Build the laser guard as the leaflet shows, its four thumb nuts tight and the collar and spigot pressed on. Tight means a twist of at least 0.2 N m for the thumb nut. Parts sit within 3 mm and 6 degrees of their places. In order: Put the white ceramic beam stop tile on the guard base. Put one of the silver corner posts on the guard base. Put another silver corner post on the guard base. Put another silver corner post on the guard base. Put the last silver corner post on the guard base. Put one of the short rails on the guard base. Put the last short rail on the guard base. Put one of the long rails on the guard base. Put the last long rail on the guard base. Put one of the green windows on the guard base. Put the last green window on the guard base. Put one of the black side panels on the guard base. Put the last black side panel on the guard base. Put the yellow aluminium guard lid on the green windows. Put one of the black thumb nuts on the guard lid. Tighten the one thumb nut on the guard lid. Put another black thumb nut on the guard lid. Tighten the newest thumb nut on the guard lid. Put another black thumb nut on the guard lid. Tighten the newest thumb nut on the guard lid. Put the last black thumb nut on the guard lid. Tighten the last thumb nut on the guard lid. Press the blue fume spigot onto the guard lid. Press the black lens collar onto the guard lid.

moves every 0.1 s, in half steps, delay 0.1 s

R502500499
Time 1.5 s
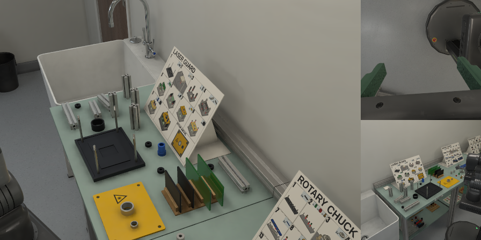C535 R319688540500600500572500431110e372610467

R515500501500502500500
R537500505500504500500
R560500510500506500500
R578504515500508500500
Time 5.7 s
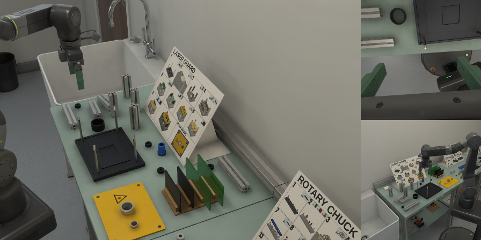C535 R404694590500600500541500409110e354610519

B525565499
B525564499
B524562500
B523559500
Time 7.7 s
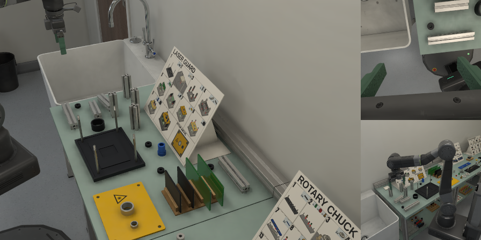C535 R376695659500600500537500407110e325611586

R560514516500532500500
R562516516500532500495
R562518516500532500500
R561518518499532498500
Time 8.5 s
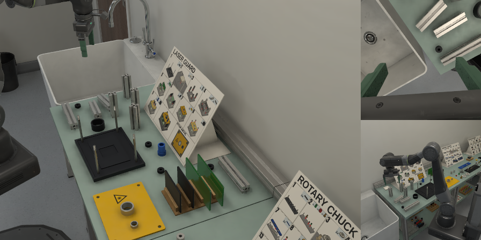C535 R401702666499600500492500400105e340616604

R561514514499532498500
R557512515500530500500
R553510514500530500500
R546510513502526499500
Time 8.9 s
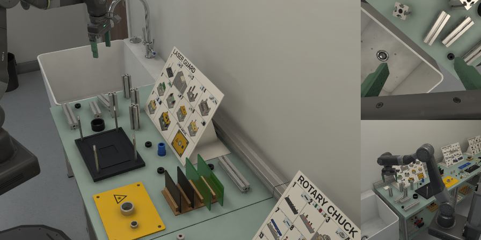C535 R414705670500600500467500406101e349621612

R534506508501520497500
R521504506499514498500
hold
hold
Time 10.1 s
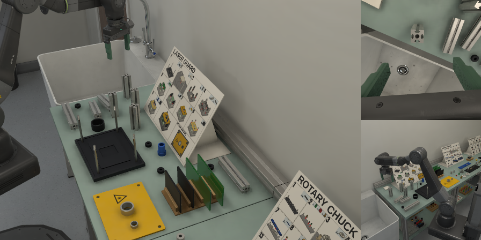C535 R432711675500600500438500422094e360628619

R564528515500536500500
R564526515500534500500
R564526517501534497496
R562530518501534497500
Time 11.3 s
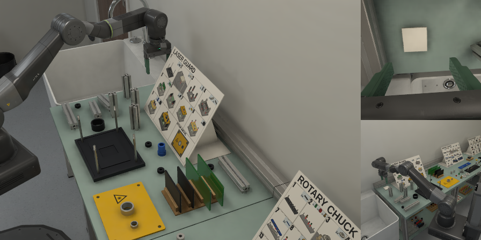C535 R471736683500600500409500458086e391665636

R502502499500500500503
hold
hold
hold
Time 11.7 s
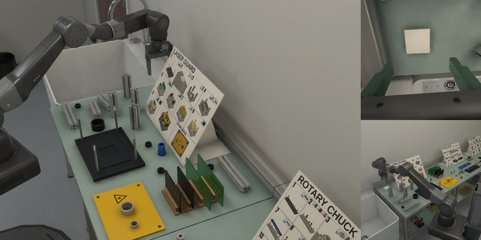C535 R472737683500600500409500458089e393668636

R497498499500500500496
hold
hold
R497498499502500499506
R497502499
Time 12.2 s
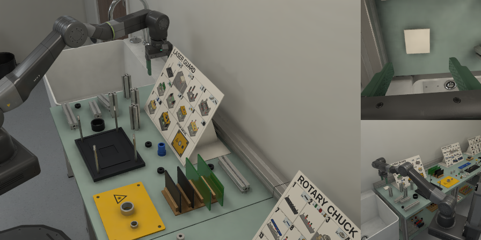C535 R472737683499600500409499458085e393668636

R500512494499502498500
R505528490499502498491
R509544489500504500500
R509558489500506500500
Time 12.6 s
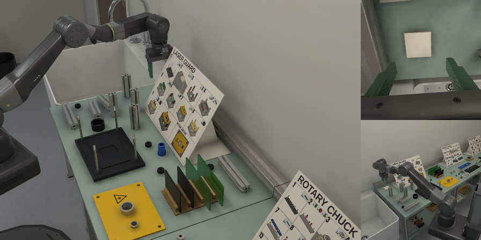C535 R473741681500600500409500459076e393668636

R508564491
R508560491500504500500
R504554492
R501548496
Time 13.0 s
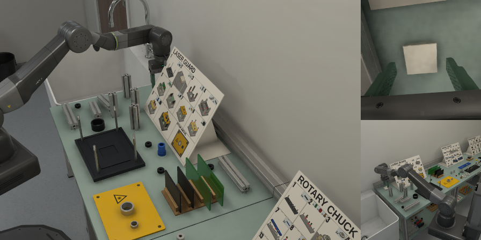C535 R475755679500600500407500463076e396673636

R498536501
R498524501
R498510501
hold
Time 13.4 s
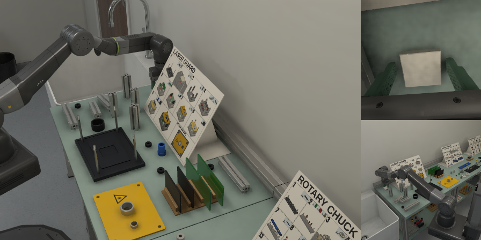C535 R475762680500600500407500463076e397677637

hold
R497500499500500500460
R497500499500500500460
R497500499500500500460
R497500499500500500460
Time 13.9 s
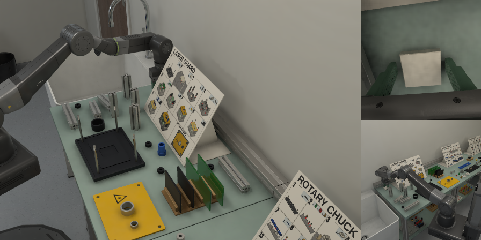C535 R475762680500600500407500463073e397676637

R497500499500500500460
R497500499500500500490
R497500499500500500490
R497500499500500500490
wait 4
R497478499
R497454499
R498420501
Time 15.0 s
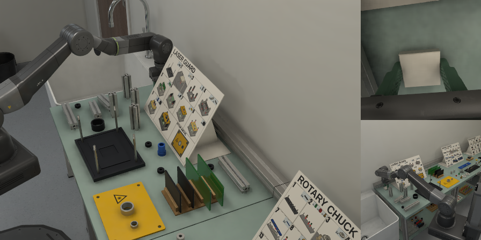C535 R475761680500600500407500463056e397676637

R496402499
R492398501
R487406500
R482410495
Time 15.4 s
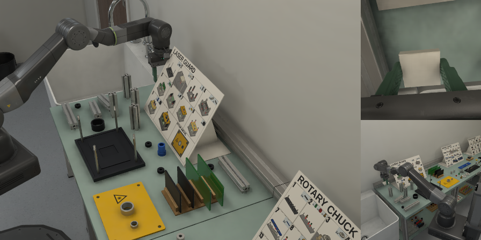C535 R475743680500600500407500463056e394669635

R474414490
R455424479
R437440468500498500500
R425458457
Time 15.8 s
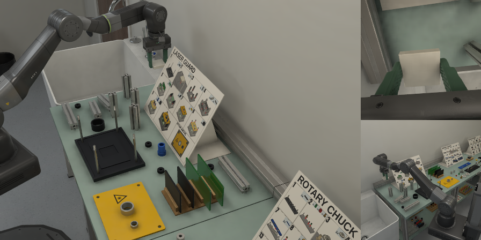C535 R469725677500600500407500463056e388657631

R423474449
R423480445
R423480443498498501500
R422480441
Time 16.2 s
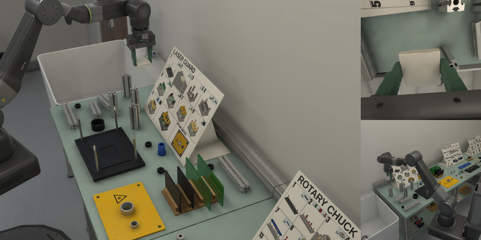C535 R453719667501600501407501462056e375638621

R422480441501498502500
R429480437501498502500
R438484430
R449486420
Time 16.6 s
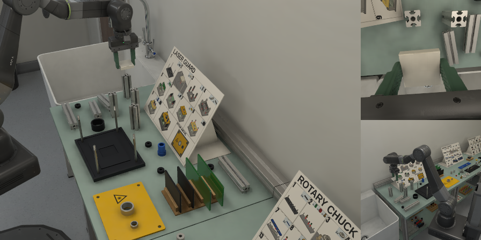C535 R437715654500600501408500460056e361625610

R457488413500498500500
R469490409
R477494409
R481498407498500501500
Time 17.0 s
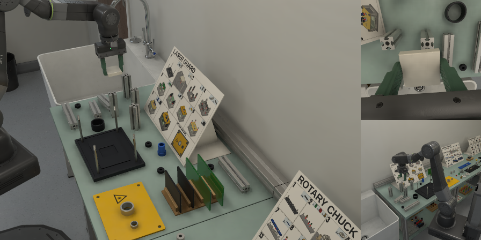C535 R428713636500600501409501459056e351617598

R482500405
R487500408
R490498411
R490498409498498501500
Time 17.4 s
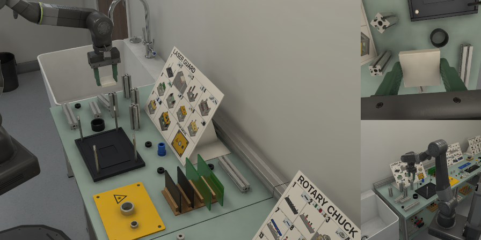C535 R425713616500600501409500459056e346614589

R488500405
R490500411
R490500423
R492498444
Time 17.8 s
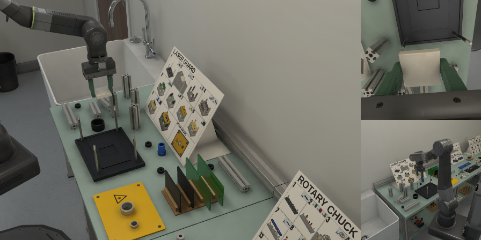C535 R423713596500600500409500459056e342612582

R496496461
R498496480
hold
hold
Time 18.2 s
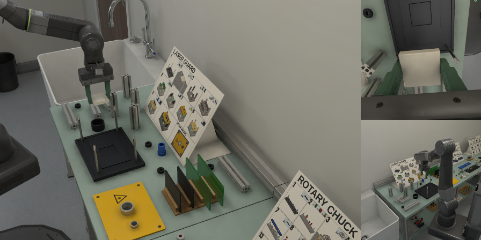C535 R422713587500600500409500459056e340612580

hold
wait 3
R496498501
hold
hold
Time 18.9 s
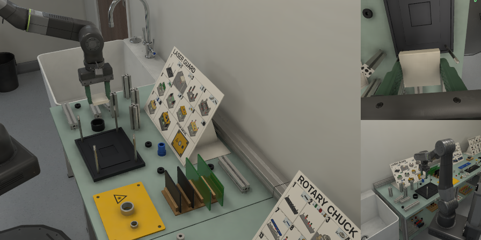C535 R422713587500600500409500459056e340612580

hold
R501512491
R507526481
R510544472
R512554465
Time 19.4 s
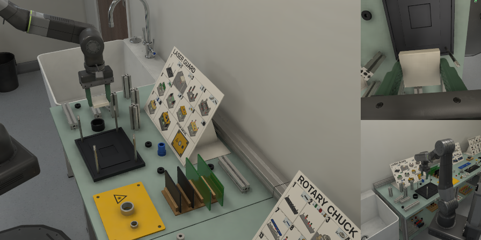C535 R423716585500600500409500459056e342612580

R516560457
R518560457
R517554461
R513546469
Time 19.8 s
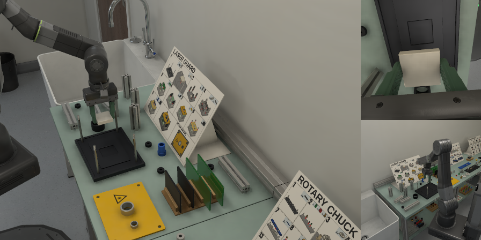C535 R426729576499600500409500459056e352615580

R509534476
R505522484
R502510493
hold
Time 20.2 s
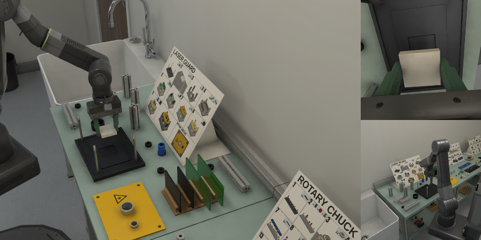C535 R429737571500600500409500459056e360618579

hold
hold
hold
R496510499
R494524500502498499500
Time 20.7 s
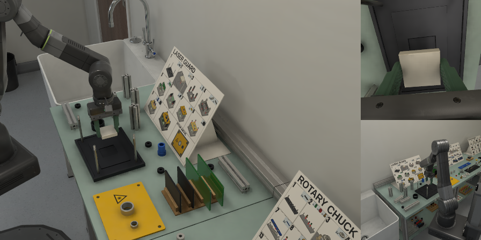C535 R429738570500600500409500459056e360618579

R492540501
R490550503
R491550505499498498500
R493544504
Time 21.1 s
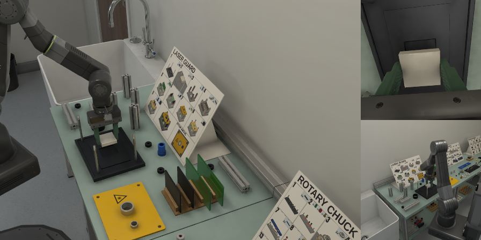C535 R428748571500600501409500458056e365620579

R495530504
R495520504
R496508501
R498502501
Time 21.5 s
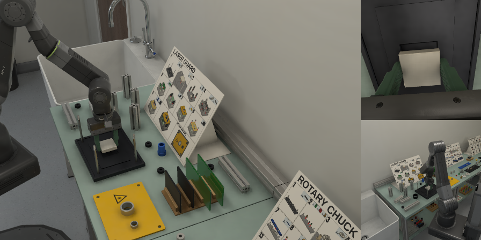C535 R427754571500600500410501457056e370623580

hold
hold
R497500499
R499504498
R500506500
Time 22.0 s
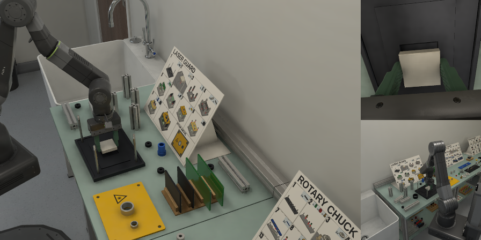C535 R427755571501600500410501457056e371623580

R500506500
hold
hold
hold
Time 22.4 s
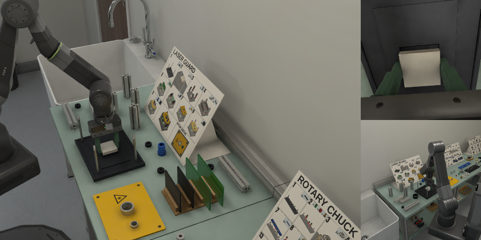C535 R428756571500600500410500457056e372624581

R498500501
R500504500
R500506500501500502500
R498506501
hold
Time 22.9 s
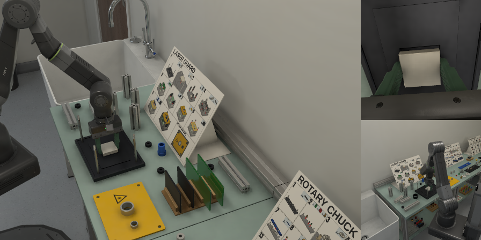C535 R428757571500600501410500457056e373624581

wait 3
R497502499
hold
hold
R497504499498500501515
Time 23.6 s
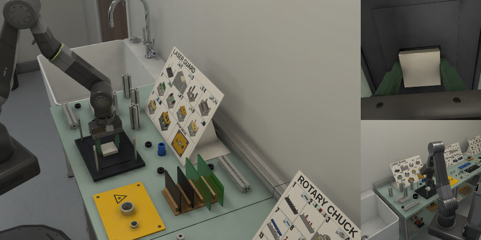C535 R428758571500600501410500457056e374625580

hold
hold
hold
hold
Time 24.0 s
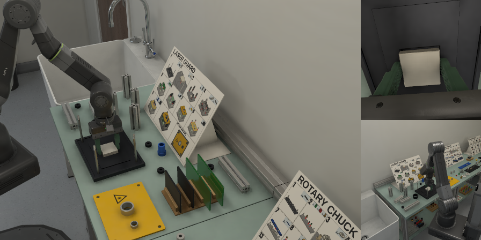C535 R428757571500600500410500457069e374625581

hold
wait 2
R498482501
R499460503
R500436506
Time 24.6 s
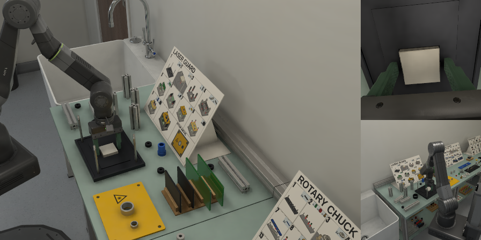C535 R428756571500600500410500457071e373624580

R499420509
R500412506
R499412504
R504414507
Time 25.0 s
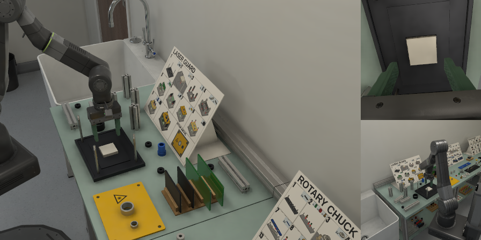C535 R428740572500600500410500457071e361618580

R509418514500498500500
R518442530500486500500
R525468545500474500494
R530490562500470500500
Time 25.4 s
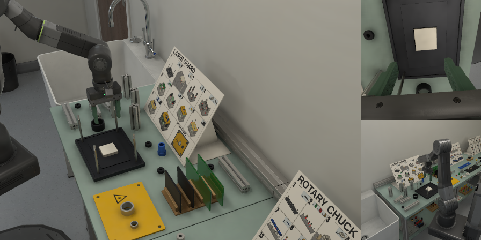C535 R430725574500600500411500455071e353615579

R531502572500470500500
R533508576500468500504
R534510573502468499490
R533510571502468499500
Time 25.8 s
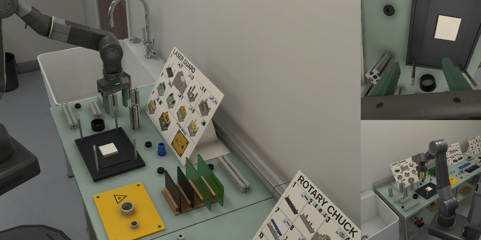C535 R436723588499600499423499436065e358618585

R533508571502470499500
R532504567502472499500
R530502560500474500500
R523500545499480498500
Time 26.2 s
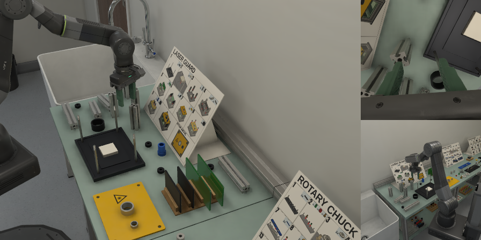C535 R445725605499600500442500419055e366622592

R512500532501488497500
R505500515502494499500
R499498504
hold
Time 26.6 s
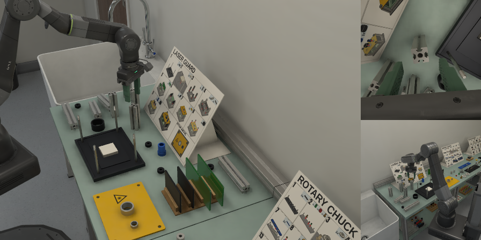C535 R449726613500600500451500413055e369624595

hold
hold
hold
R497512499500498500500
R499528498500496500492
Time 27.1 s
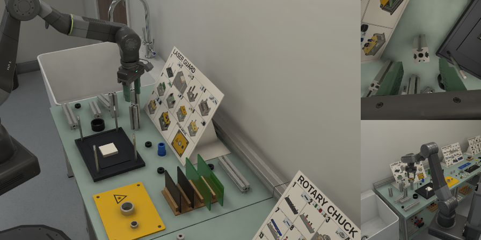C535 R449726613500600500451500413055e369624596

R501544497500492500500
R500552500499492498500
R497550499
R494544500500498500500
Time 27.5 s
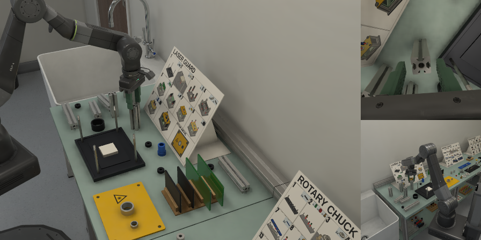C535 R450735612500600500455500411047e373627597

R496532499
R496520501
R496510501
hold
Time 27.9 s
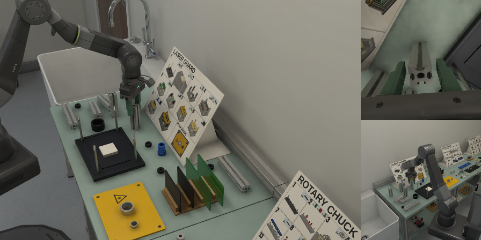C535 R449742612500600500456500410047e376629599

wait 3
R497498499500500500460
R497498499500500500460
R497498499500500500460
hold
R498498501
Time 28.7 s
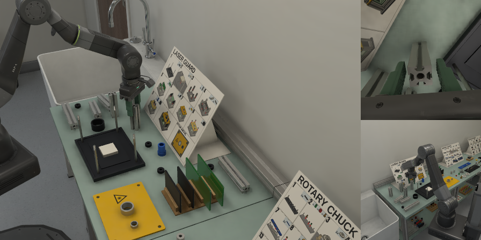C535 R449743612499600500456500410039e376629599

R498498501499500498470
hold
hold
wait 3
R497476499
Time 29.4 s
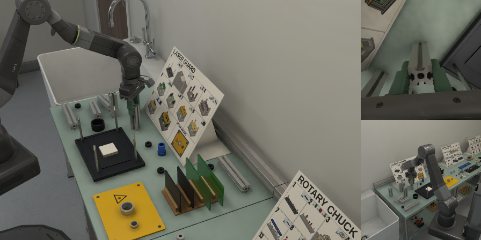C535 R449743613500600500456500410030e376629599

R498452501
R498430501
R498416501
R498408501
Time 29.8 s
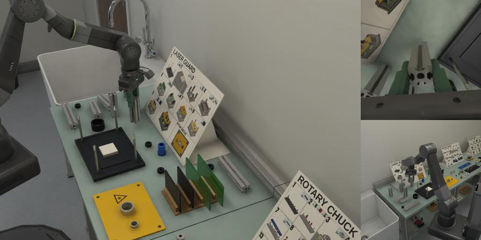C535 R449734613500600500456500410030e372626597

R499408503
R498410501
R501416496500502500500
R502432472500510500500
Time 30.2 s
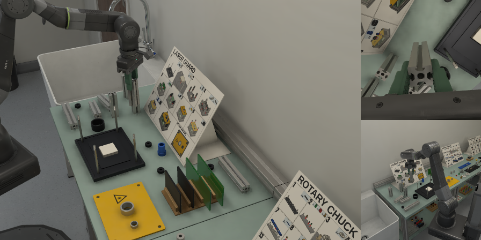C535 R449713613500600500456500410030e365622594

R502452449500518500500
R504470427502524499500
R504484415500528500500
R505492410500530500500
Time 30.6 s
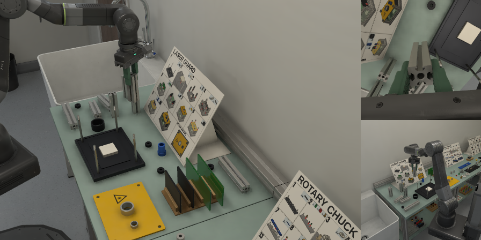C535 R451704601500600500443501418030e362620589

R505492412500530500500
R505494412500530500500
R505496412498530501500
R503496413498530501500
